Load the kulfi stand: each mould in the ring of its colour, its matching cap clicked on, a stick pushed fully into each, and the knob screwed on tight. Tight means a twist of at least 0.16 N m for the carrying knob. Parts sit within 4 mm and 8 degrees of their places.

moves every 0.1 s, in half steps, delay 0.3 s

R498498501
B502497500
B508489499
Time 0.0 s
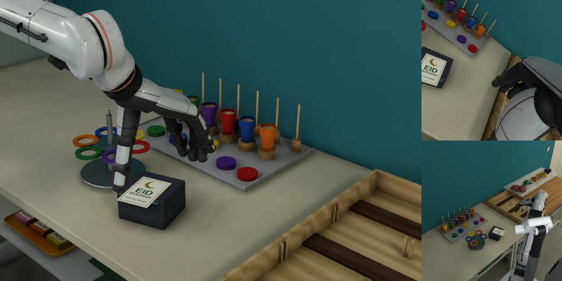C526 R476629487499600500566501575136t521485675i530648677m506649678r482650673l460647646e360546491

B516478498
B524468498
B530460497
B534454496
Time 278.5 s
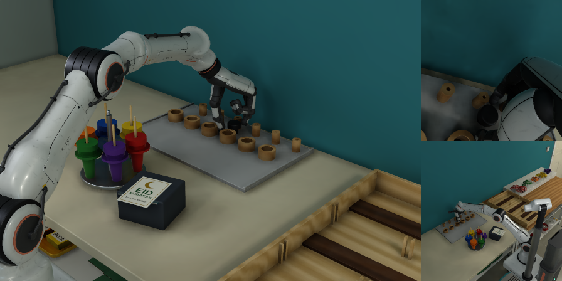C526 R518684653502600501591498541033t521529677i522604678m509562605r486557594l470556584e439607543

hold
R499496496
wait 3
Rt500504500i499497500
Rt500509500i499492500
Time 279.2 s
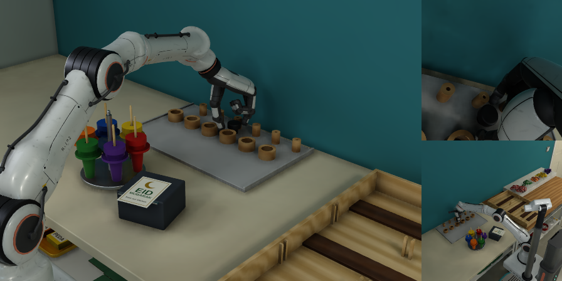C526 R518684653502600501591498541033t521529677i522604678m509562605r486557594l470556584e439607543

Rt500512500i500488500
Rt501504499i501495499
Rt501516496i502483496m500500497r500501497l501500498
Rt501508498i501490498m500500499r500500499l501500500
Rt502523494i503477494m500500496r500501496l500500497
Rt504537487i506464486m500500495r500500496l500500496
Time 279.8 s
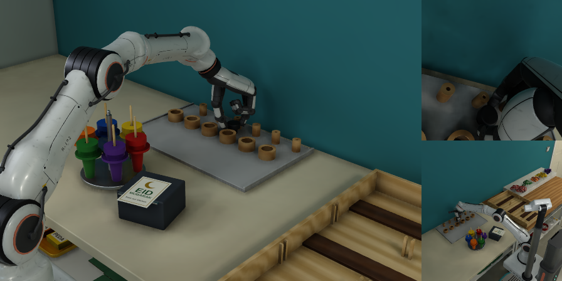C526 R518684653502600501591498541019t522538676i522595678m509562605r486557594l470556584e439607543

Rt504540485i506462484l501501496
R499492498i505461484m500500496r500500496l501501496
R499484498m500500496r500501496l501501497
R500472498m500500496r500501496l500501497
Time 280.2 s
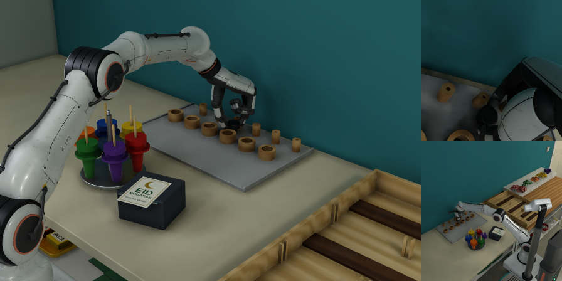C526 R518684653502600501591498541016t522540676i523593678m509562601r486558590l470556581e439607543

R498462500t507537486i491462483m500500496r500501496l500501497
R499468498t514536487m500500496r500501496l500501497
R501478496t520535488i489463483m500501496r499501496l500501497
R501490496t523537486i497462483m500501497r499501497
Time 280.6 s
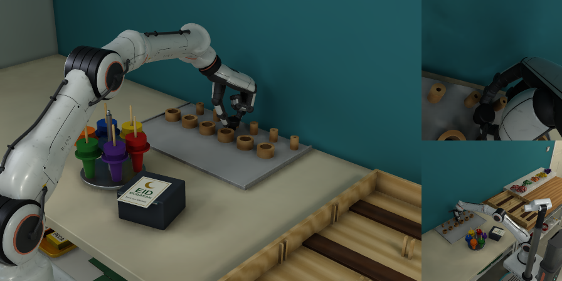C526 R518681653502600501591498541010t515544674i541588678m509562595r486558585l470557577e439606543

Rt520535488i499466486m500502498r499502498l500501498
Rt513530490i500473490m500501498
Rt501524493i502481494r500502499
R499496496t495517496i499486496
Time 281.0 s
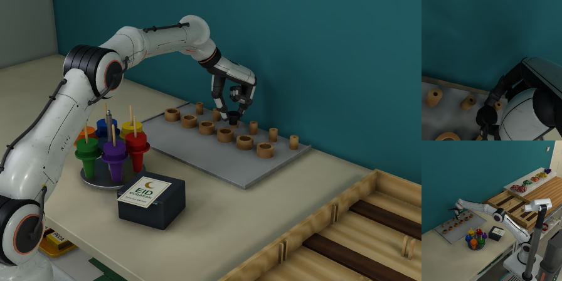C526 R518676653502600501591498541016t519540676i526591678m509563591r486559581l469559573e439606543

R497488495500498500500t494515496i502487496
R493476494500494500500t494517496i502485496
R485472486502486500500t497521494i503481494
R477474478502478500500t499528491i504473491
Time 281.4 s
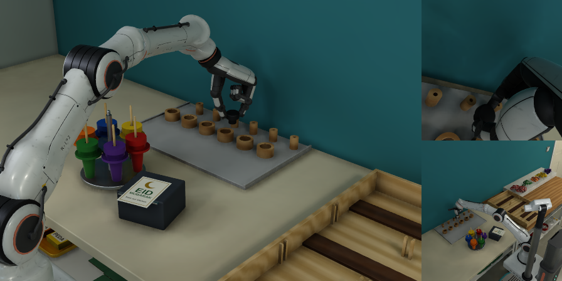C526 R518676653502600501591498541017t532540676i521592678m509564589r486561580l469559572e439606543

R468474469500470500500t500530490i505471490
R461474466500466500500t500532490i505469490
R459474465502464500500i505469489
R459476465501464502500t499531490
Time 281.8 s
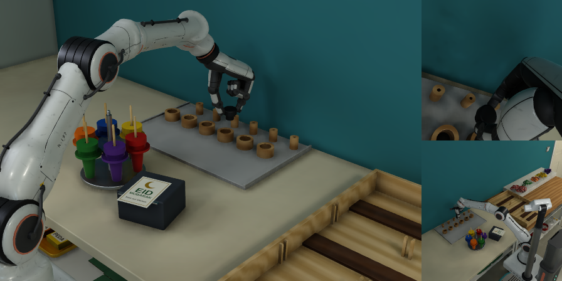C526 R514671650502600501585498553017t527540676i521593678m509564589r486561579l469559572e436596535

R463474468500464502500t498528491i505470490
R465474468500464502500t498526492i505472491
R463472468499462504500t497524493i504474492
R461470467499462504500t498523493i504475492
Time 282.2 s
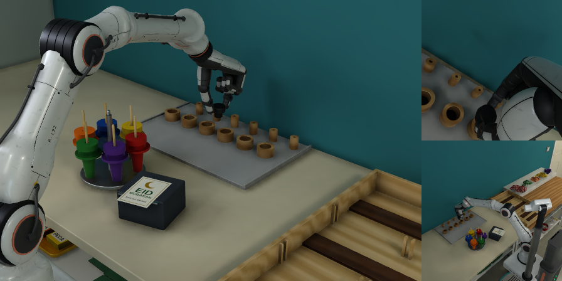C526 R506666644502600502570497572016t527541676i521593678m509564589r486561579l469559572e433587526

R459472467501462502500t498522494i504476493
R457476465501464502500i504477493
R457476465499464504500t499521494
R456476468499462504500
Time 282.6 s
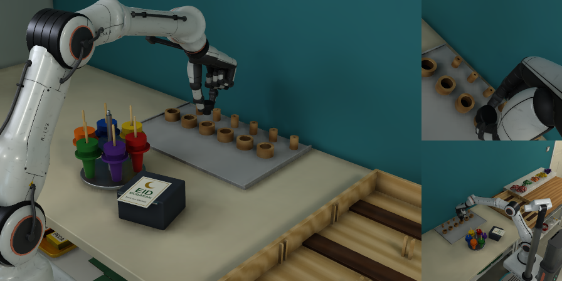C526 R497661638502600502547498588017t524541676i521593678m509564589r486561579l469559572e430581518

R458474471499462504500t501521494i503478494
R458474471499464504500
R456474468499464504500
R456474468499462504500t501520494
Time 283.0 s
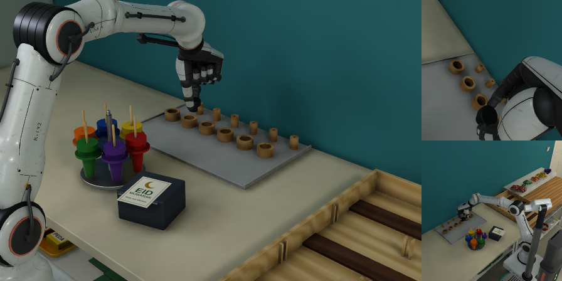C526 R488656632501600502520497598017t522540676i522593678m509564589r486561579l469559572e427576510

R456472468499462504500t501519495i503480494
R461474467497462503500t501518495i503481494
R459474467497462503500t501517496i503482495
R457474467499464504500
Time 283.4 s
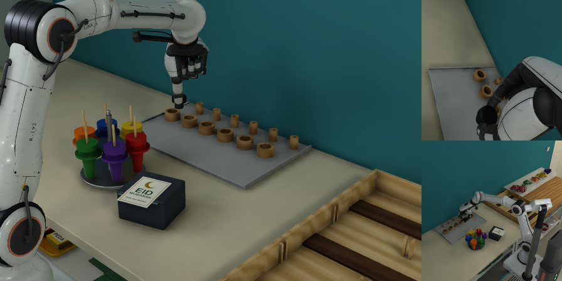C526 R477650625501600503489497599017t522540676i521593678m509564589r486561579l469559572e425574505

R455472466499464504500t501520494i503480494
R457472467497462503500t501521494i503479494
R456472468497462503500
R458472469497462503500t501522494i503478494
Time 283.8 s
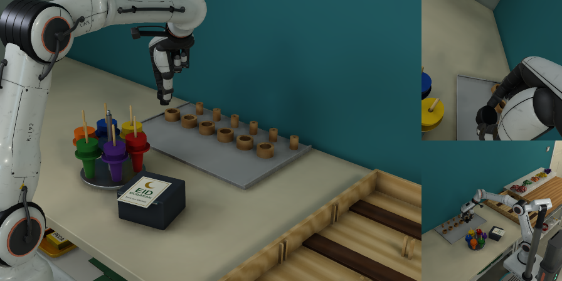C526 R468645619500600503465497594017t522540677i522593678m509564589r486561579l469559572e424573503

R459472467497462503500i503478493
R459472467497462503500
R458474471498464501500t502520494
R456476470498464501500t501520494i502479494
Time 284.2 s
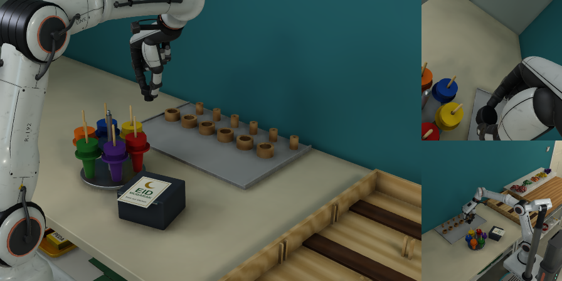C526 R459640613499600502440498580017t522540676i522593678m509564589r486561579l469559572e423572502

R456478470495462503500
R458476469495462503500t501523493i503478493
R458476469497462503500
R459480467498464501500
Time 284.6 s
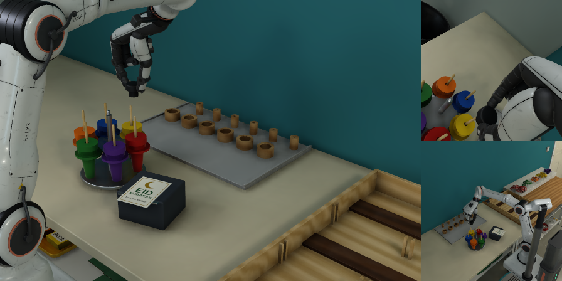C526 R449634607499600502421498561017t522540676i522592678m509564589r486561579l469559572e422572501

R464500472496470501500
R473520477495474503500
R487528486
R495522495498496501500
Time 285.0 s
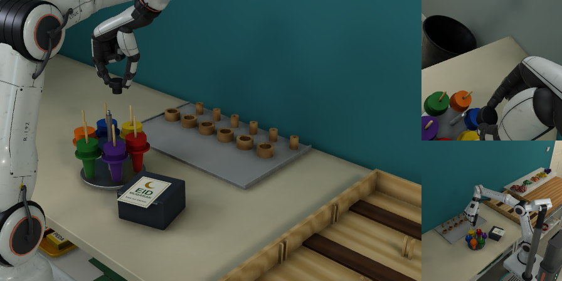C526 R440630600499600502407498536017t521540676i521593678m509564589r486561579l469559572e420572502

R499510498
hold
hold
hold
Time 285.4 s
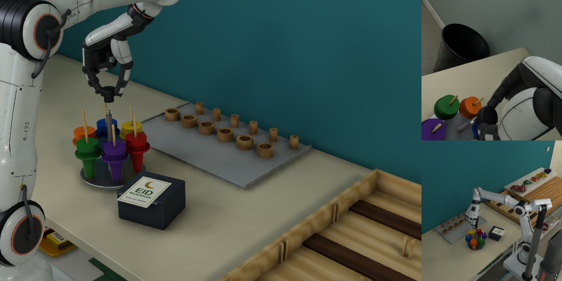C526 R436635597498600500403498525017t521540676i521593678m509564589r486561579l469559572e420572502

R499508496
R496518493
R496524491
R496526491
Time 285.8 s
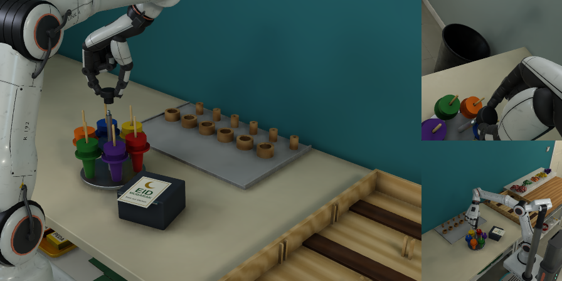C526 R436636597498600500403498525017t521540676i521593678m509564589r486561579l469559572e420572503

R500522494
R499512496502502500500
R500506498502524500500
R500504498500548500500t503527492i504475492
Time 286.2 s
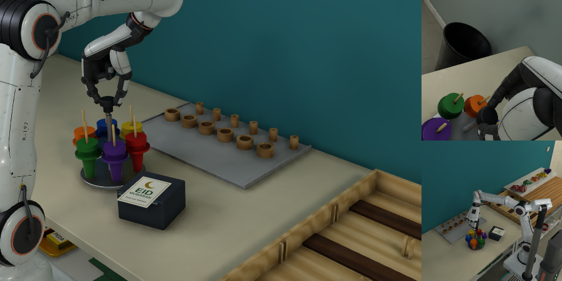C526 R435642596498600500403498525017t521540676i521593678m509564589r486561579l469559572e419572502

R500502498500564500500t503529491i505473491
R500502498502572500500t503530490i505471490
R500502498502574499500
R500502498502570499500t504531490
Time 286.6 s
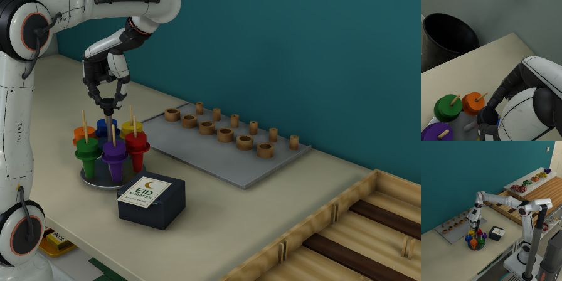C526 R435642596498600500415498553017t521540676i522592678m509564589r486561579l469559572e415569493

R500502498502566499500i504470490
R500502498503562497500
R500502498503558497500t504530491i505471490
R500502498502554499500t504529491i505472491
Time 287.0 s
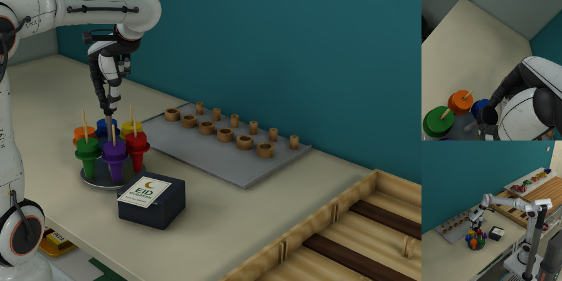C526 R436642596497600500449498586017t521540676i522592678m509564589r486561579l469559572e408567481

R502502499502548499500t503527492i504474492
R500502498500544498500
R500502498500542498500t503526493i503475492
R502502499500540498500t503525493i504476492
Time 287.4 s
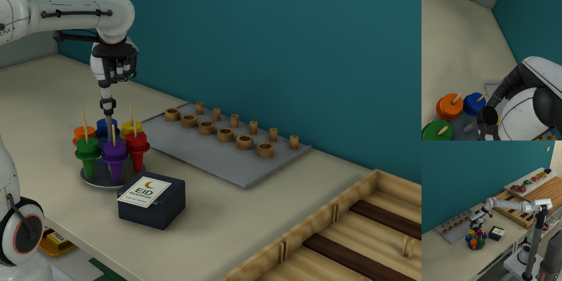C526 R437642596498600502489498599017t521540676i522592678m509564589r486561579l469559572e401568469

R502502499500538498500t503524494i504477493
R502504499499538498500t503523493
R500504498499538498500
R500504498499540498500i503478493
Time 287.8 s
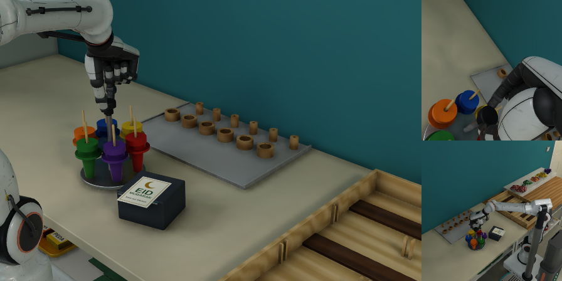C526 R437642595499600502524498597017t521540676i522592678m509564589r486561579l469559572e400569462

R500504498499544498500
R502504499498548500500t503524493i503476493
R502504499500548500500t503526492i504474491
R502502499500544498500t503527492i504473491
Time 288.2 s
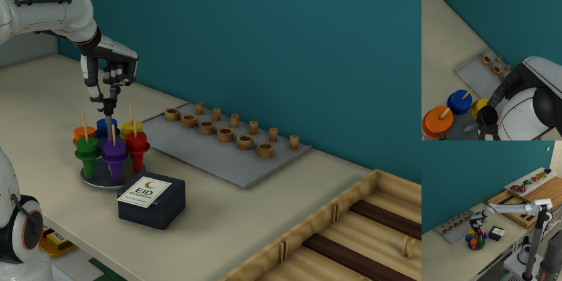C526 R437642595500600502548498587017t521540676i522593678m509564589r486561579l469559572e401569461

R502502499499528498500
hold
R503502497498502500500t503526492
hold
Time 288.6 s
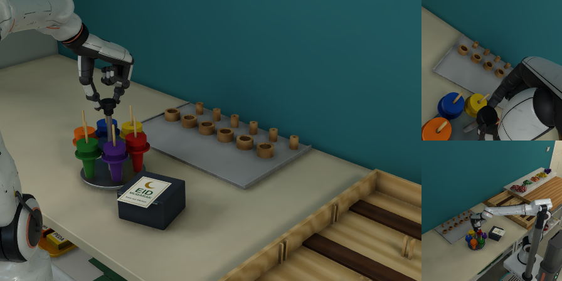C526 R437642595501600503574497567017t522540676i522592678m509564589r486561579l469559572e404568464

R501502496t502520495i503480495
R490500483495500505500t500507499i501493499
R481496470489500512500t500499500i500501500
R486496457488498514500t499496500i500498499
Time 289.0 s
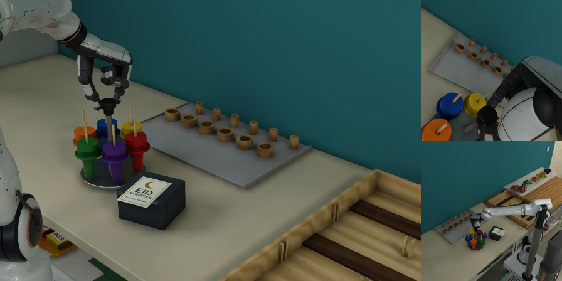C526 R437642595501600502576498565017t522540676i522592678m509564589r486561579l469559572e404568465

R494502449488494514500t499493501i500494499
R494506451491492510500t500495500i502490498
R485506459494492507500t500493500i503490498m500499503r500499502l500499502
R478506472497492503500t500489500i503499498m500499508
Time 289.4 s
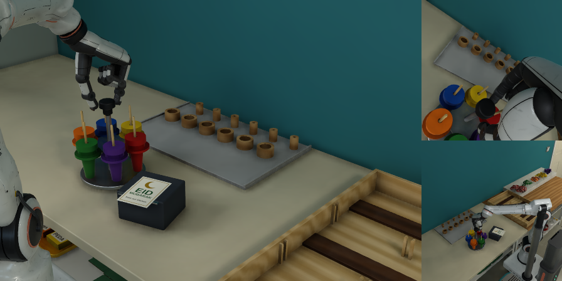C526 R436641588494600496574507567025t522540676i519609679m509564589r486561579l469559572e403569462

R476504480498492501500t500489500i502506499m500498512r500497508l501497507
R473500493498492501500i501508500m500498510r500498506l501498505
R472500505500490502500i501505500m500500508l501498508
R474500520500490500500i501505501m500501505r500500503
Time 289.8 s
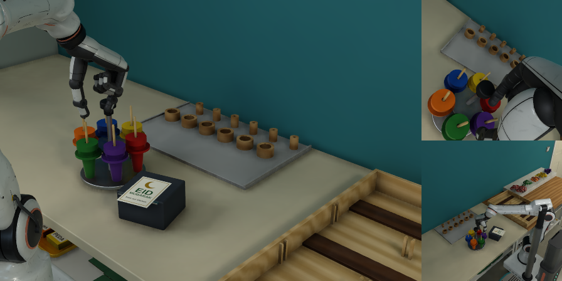C526 R432642581492599494571510570030t521531676i521602677m509562594r486560581l468558574e403570457

R478502532498490500500i502508501m500501503r500500503l501499505
R488504540498490501500i501511502m500500502r500500503l501500503
R500506541500490502500i500514502r500500503
R514506534500492502500i499516502r500500503
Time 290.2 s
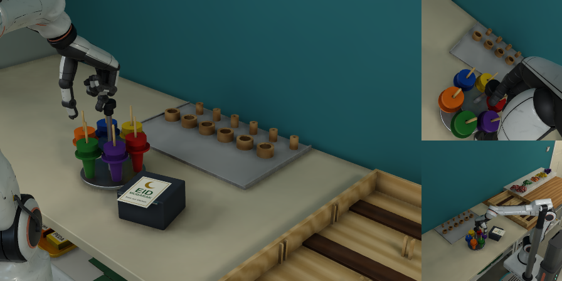C526 R427642582493600493567510573034t522526676i522599676m509562604r486558588l469556582e404570455

R524504529500492502500i498517502
R531504516500494502500i498514501r500499502
R536502505500494500500i497509500
R533498492502494500500i497503500
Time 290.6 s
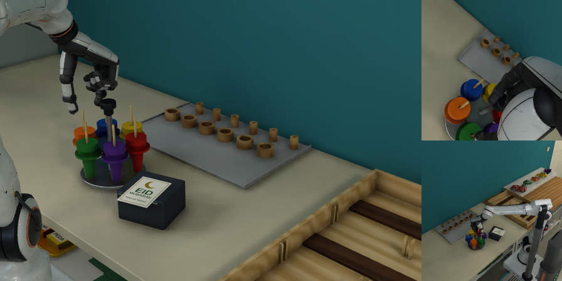C526 R427642591493599492561511579038t522526676i524608678m509561605r486558593l470556585e404568464

R527496482502494500500i498498500
R524496471500494500500i500493500
R521498464500494500500i500489499
R512500460500492500500i501487499
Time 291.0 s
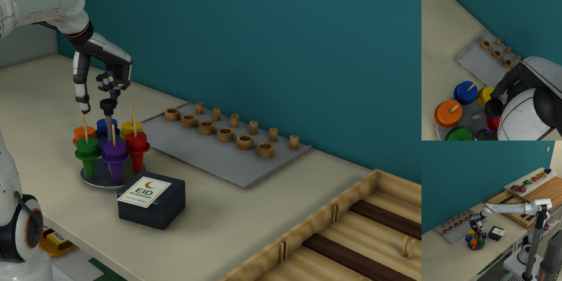C526 R433643591493599491557511581043t522525676i521618679m509561605r486557594l470556585e403568465

R502502459500492500500i501485499
R490502467500494500500i503484499
R481500477500492500500i503485499
R474500487498490500500
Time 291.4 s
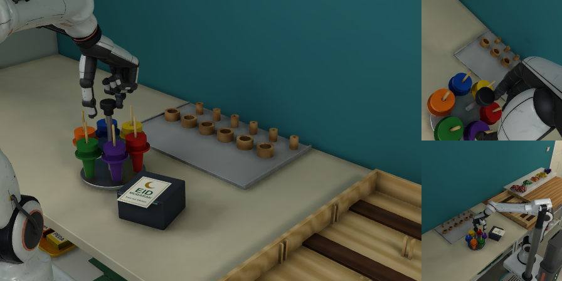C526 R437643583494599492552511585041t522525676i519614678m509561605r486557594l470556585e400570457

R471498499498492500500
R470500511498492501500i501500500
R472500520500492502500i501504501
R481502528500492502500i500507501
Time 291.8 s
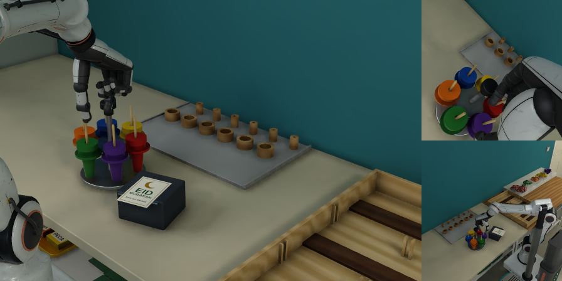C526 R433642580495599491548510587033t522525676i522598677m509561605r486557594l470556585e400571453

R487502534500490502500i500511502
R499502537500490500500i499514502
R513502532500492500500i498515502
R523502524500494502500i497515501
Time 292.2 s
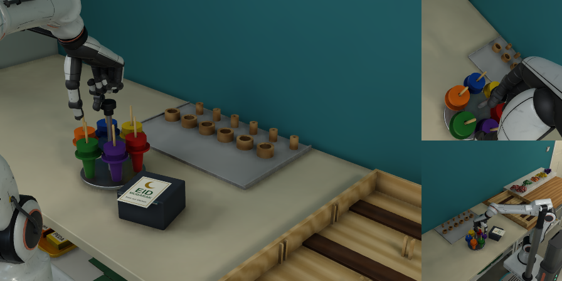C526 R428642584495599491543511589031t522526676i523595676m509561605r486557594l470556585e401570455

R530500514500494500500i497513501
R535500499500494500500i497509500
R538500487500494500500i497503500
R535500476500494500500i498498500
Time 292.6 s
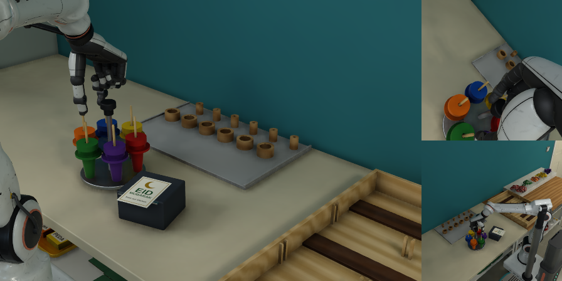C526 R430642591495599490537511592038t522526676i523609678m509561605r486557594l470556585e402569462

R529498468500494500500i499493500
R522498462500494500500i500490500
R512500462500494500500i501487499
R499500465498494500500i502485499
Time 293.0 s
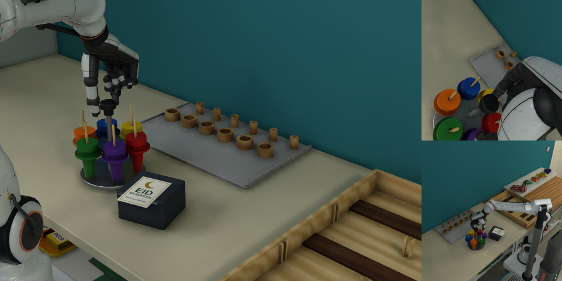C526 R437642588495599490532511594044t522525676i519620678m509561605r486557594l470556585e401569463

R487500470498494500500i503486499
R480500483498492500500i503489500
R473500491498490500500
R470502503500490502500
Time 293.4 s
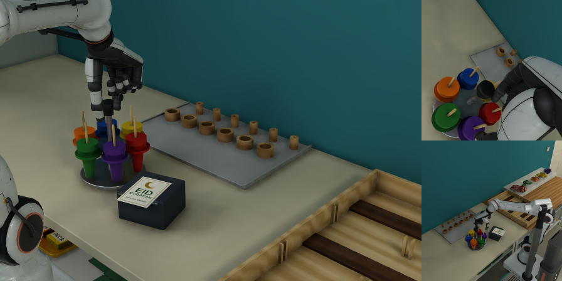C526 R439642580496599490527510596038t522525676i520607677m509561605r486557594l470556585e397570456

R468502513500492502500i501502500
R474502522498492501500i501505500
R482500531498492500500i500508501
R491500535500492500500i499510501
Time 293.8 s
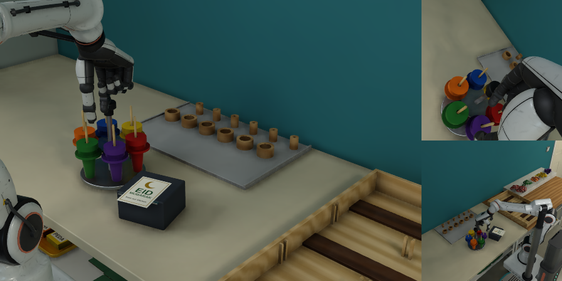C526 R434642580497599490522510597033t522526676i522598677m509561605r486557594l470556585e397571455

R501502535500492500500i498513502
R516502529500492500500i498514501
R526500519502494500500i498513501
R537502509502494500500i497510500
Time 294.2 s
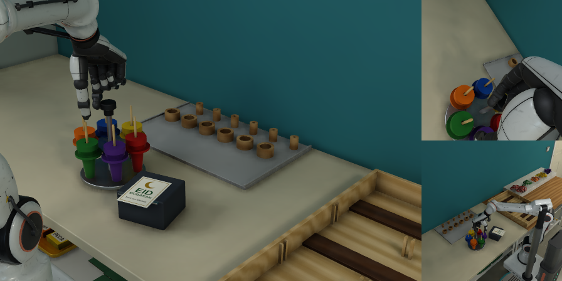C526 R429642586498599489516511598033t522526676i523599677m509561605r486557594l470556585e400569459

R538502503500496500500i497505500
R527506517500498500500i498499500
R513508532i499496500
R503506528i501494500
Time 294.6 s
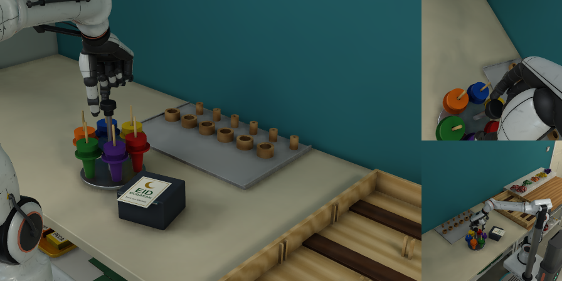C526 R434642591498599490510511599042t522526676i522615678m509561605r486557594l470556585e401568465

Ri501494500
hold
hold
R499496481500500500500i500499500
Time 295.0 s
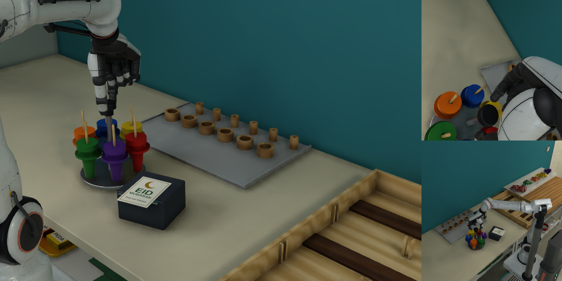C526 R437644596498599489509511599039t522525676i521611678m509561605r486557594l470556585e403567471

R500494465
R512494460
R524496463
R526500463i501491499
